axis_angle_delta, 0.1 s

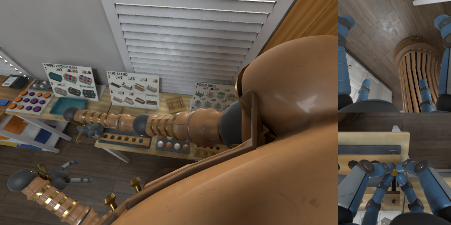R 665 201 93, 0 0 -100, 100 6 0, 14, tips 0 -17 178, 17 0 178, 1 17 179, -17 0 178. L 435 418 130, 0 0 -100, 86 -50 0, 195, tips 0 110 179, 110 0 179, 0 -110 179, -110 0 179. Base. Camera 92 -34 990, 41 -28 -86, -56 -83 0

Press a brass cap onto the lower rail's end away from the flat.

right position: -0.1 0.0 0.0; rotation: 0.57 -0.80 0.20 0.1; gripper: 0.0; thumb: 0.0 1.0 -0.5; index: -1.3 0.0 -0.7; middle: 0.0 -1.4 -0.8; ring: 1.3 0.0 -0.7
left position: -0.1 0.0 0.0; rotation: 0.87 -0.49 -0.07 0.1
base: 0.0 0.0 0.0
